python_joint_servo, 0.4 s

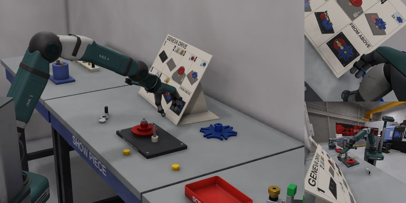R joints 40 22 96 15 -2, 559 -397 78, 11 -12 -99, 78 -61 16, 38, tips 15 21 124, 24 75 125, 7 75 124. Torso joints 477. Base. Camera -1175 -790 762, 91 24 -34, 25 -97 -1
arm.servo_j([0.693, 0.385, 1.679, 0.268, -0.038])
arm.gripper.move(0.038)
arm.move_thumb(0.015, 0.021, 0.124)
arm.move_index(0.024, 0.075, 0.125)
arm.move_middle(0.007, 0.075, 0.124)
torso.move(0.477)
base.move(0.000, 0.000, 0.000)

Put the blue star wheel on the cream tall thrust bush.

arm.servo_j([0.797, 0.619, 1.263, 0.525, -0.129])
arm.gripper.move(0.044)
arm.move_thumb(0.015, 0.017, 0.125)
arm.move_index(0.024, 0.076, 0.126)
arm.move_middle(0.007, 0.077, 0.125)
